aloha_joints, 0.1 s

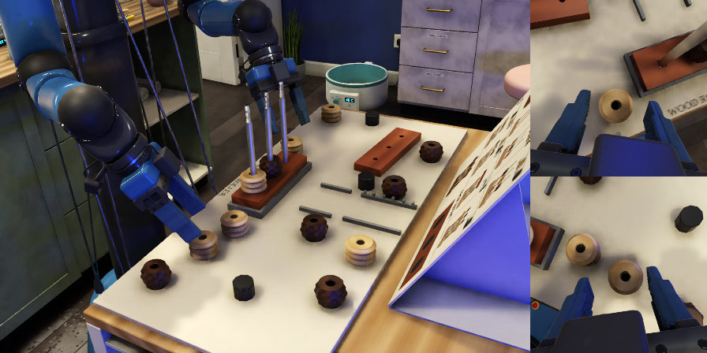R joints 14 3 100 28 -86 -58, 528 -220 72, 38 39 -84, 72 -69 0, 62. L joints -18 -21 123 -2 -69 3, 412 116 75, 53 -14 -84, -26 -96 0, 62. Torso joints 780. Base. Camera 1149 -620 559, -64 58 -50, 70 71 -7
[-0.309, -0.359, 2.143, -0.028, -1.207, 0.044, 0.66, 0.248, 0.059, 1.740, 0.494, -1.500, -1.012, 0.66, 0.780, 0.000, 0.000, 0.000]

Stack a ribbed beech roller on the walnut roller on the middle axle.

[-0.308, -0.370, 2.133, -0.030, -1.187, 0.050, 0.66, 0.248, 0.060, 1.738, 0.494, -1.499, -1.012, 0.66, 0.780, 0.000, 0.000, 0.000]
